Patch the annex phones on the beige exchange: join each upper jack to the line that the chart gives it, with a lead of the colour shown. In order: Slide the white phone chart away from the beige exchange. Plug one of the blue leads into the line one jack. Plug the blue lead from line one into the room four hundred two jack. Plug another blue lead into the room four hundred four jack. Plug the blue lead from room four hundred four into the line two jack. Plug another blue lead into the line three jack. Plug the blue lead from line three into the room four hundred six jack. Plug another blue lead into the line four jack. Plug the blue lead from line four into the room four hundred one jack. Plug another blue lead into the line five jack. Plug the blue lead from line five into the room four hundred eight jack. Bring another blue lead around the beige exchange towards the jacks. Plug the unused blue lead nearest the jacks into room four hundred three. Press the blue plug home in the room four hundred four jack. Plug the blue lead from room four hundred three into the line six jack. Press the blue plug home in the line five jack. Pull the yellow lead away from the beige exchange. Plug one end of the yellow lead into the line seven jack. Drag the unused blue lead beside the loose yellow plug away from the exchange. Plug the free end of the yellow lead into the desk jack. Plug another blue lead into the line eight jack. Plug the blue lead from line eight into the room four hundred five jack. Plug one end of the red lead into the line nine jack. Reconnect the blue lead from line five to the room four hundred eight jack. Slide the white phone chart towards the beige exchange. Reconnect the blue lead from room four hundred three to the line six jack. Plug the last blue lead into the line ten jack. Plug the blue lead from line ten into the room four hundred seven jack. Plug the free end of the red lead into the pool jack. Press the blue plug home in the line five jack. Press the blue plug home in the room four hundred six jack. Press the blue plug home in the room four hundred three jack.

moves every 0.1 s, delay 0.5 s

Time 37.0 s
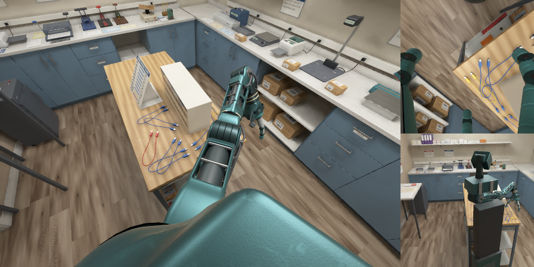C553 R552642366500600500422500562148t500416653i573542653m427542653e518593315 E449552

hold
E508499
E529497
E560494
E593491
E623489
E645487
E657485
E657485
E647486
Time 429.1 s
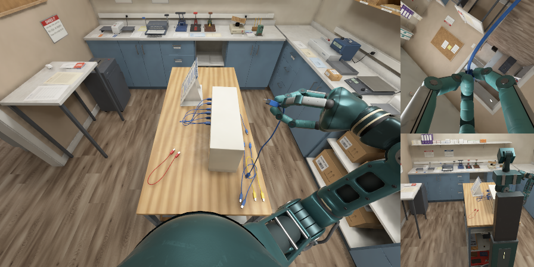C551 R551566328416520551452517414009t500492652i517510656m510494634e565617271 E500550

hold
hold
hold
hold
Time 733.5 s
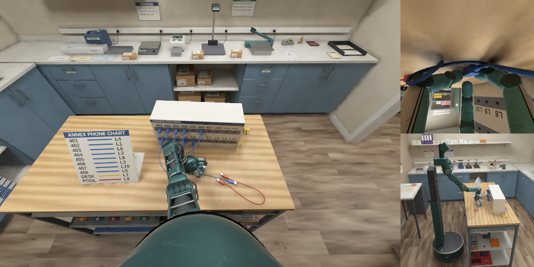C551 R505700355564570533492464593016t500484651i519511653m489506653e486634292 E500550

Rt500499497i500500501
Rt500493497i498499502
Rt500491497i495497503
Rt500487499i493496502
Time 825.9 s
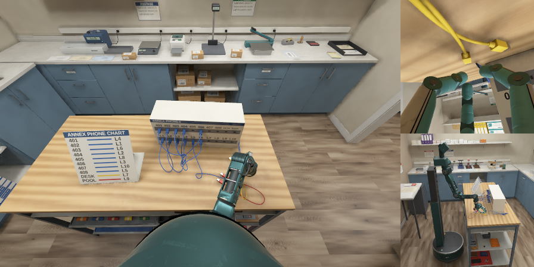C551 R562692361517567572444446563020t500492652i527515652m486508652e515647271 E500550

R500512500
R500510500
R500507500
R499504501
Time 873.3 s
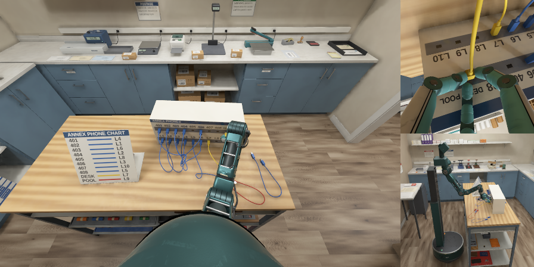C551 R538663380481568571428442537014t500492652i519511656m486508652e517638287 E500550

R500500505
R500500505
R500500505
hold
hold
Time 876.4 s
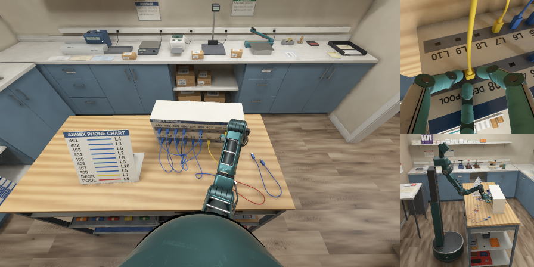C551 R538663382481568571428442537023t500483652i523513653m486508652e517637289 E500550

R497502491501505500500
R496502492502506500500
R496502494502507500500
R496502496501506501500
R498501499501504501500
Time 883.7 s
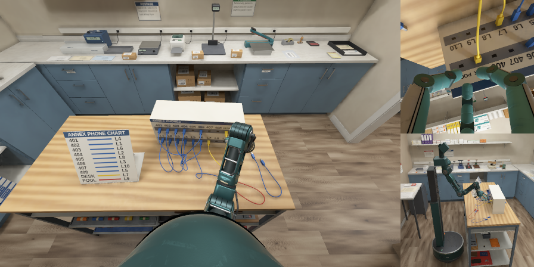C551 R546652368495567574433442547023t500482652i522513652m486508652e517641283 E500550

R539510505499504497500
R537512506500504498500
R528510506500503499500
R518507504500502499500
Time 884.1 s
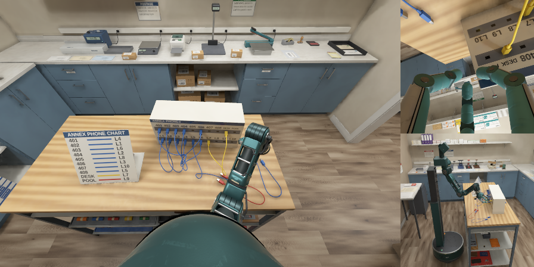C551 R562651366501567574436444552023t500482652i522513652m486508652e523639283 E500550

R509502502
hold
R499500500
hold
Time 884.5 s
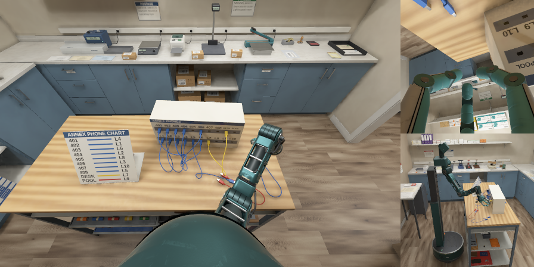C551 R578656369507567574437446555023t500482652i522513652m486508652e530636285 E500550

hold
hold
R500502500
R500506500e500506500
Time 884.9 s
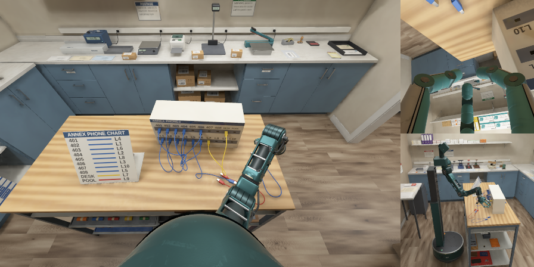C551 R582657370509567574437446556023t500482652i522513652m486508652e532634286 E500550

R500513500e500514501
R500520500e500521501
R500525500e500523500
R500527500e499523499
R500524500e499522499
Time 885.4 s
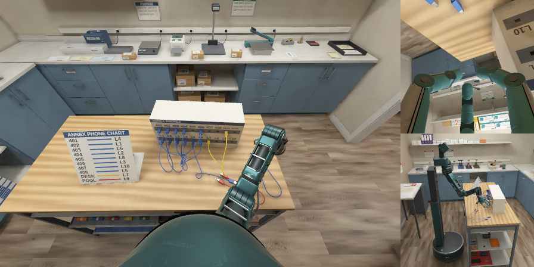C551 R581657370509567574437446556023t500482652i522513652m486508652e532634286 E500550

R500521500e500521500
R500520500e500521500
R500521500e500521500
R500521500e500521500
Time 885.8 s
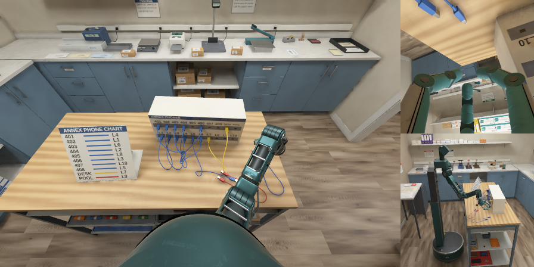C551 R581658370509567573437447556023t500482652i522513652m486508652e532633286 E500550

R500522500e500521500
R499520500e500521500
R499520500e500521500
R500520500e500521501
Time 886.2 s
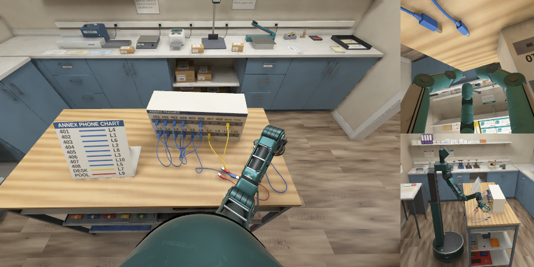C551 R581659370509567574437446556023t500482652i522513652m486508652e531633286 E500550

R500519500e501521501
R500513500e501519502
R500506500
hold
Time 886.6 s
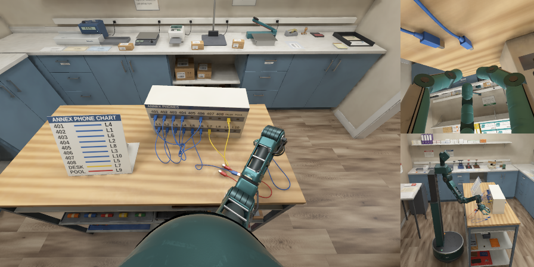C551 R581659370509567574437446556023t500482652i522513652m486508652e531633286 E500550

hold
hold
hold
Rt500506500i507504500
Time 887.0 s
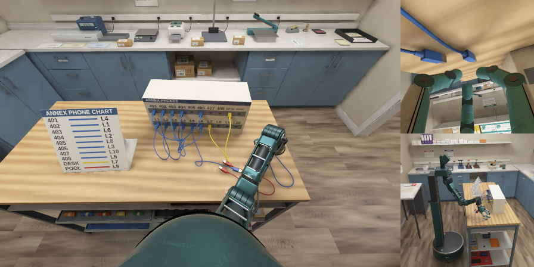C551 R581657370509567574437446556023t500482652i522513652m486508652e532633286 E500550

Rt500510500
hold
Ri502501500
hold
hold
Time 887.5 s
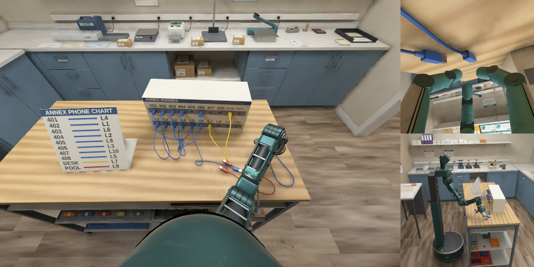C551 R581657370509567574437446556023t500482652i522513652m486508652e532634286 E500550

hold
hold
hold
R501503504499501500500
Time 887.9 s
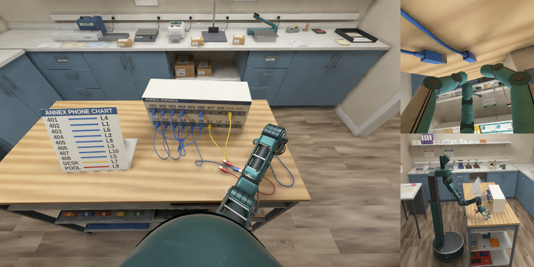C551 R581657370509567574437446556021t500492652i528516652m486508652e532634286 E500550

R502506507498502500500
R502510506
R501512503
R500513501500501500500
R500511500
R500509500500499500500
R500507500500496500500
R501504500500493500500
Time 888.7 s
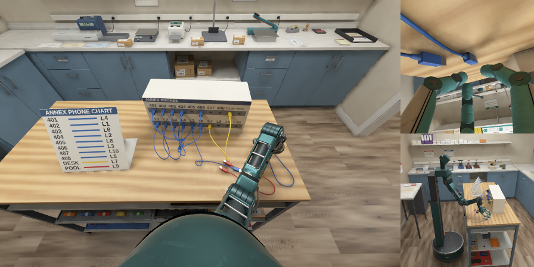C551 R582659372510568572438447558021t500492652i528516652m486508652e532633288 E500550

R501502500500490500500
R501500500500488500500
R501500500500488500500
R501500499500488500500
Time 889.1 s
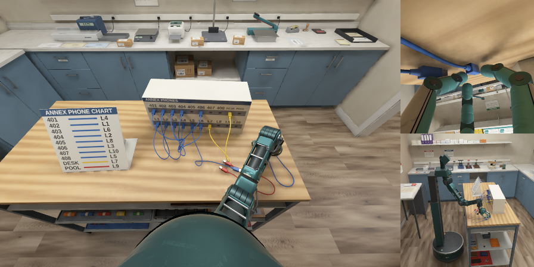C551 R582664372510569572438447558021t500492652i528516652m486508652e531634287 E500550

R501500500500488500500
R501500500500488500500
R501500500500488500500
R501500499500490500500
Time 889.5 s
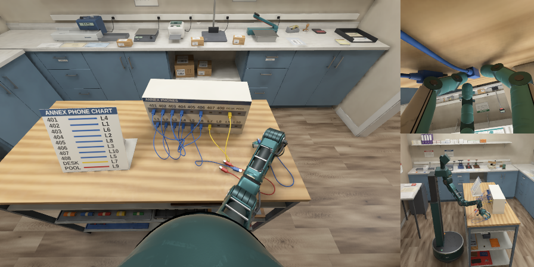C551 R582665372500569573431447550021t500492652i528516652m486508652e533633286 E500550

R501500499500492500500
hold
hold
Rt500499500
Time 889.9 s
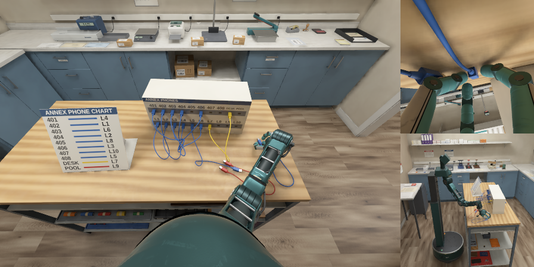C551 R582665372488569572423448537021t500492652i528516652m486508652e537632286 E500550

hold
hold
Rt500499501
hold
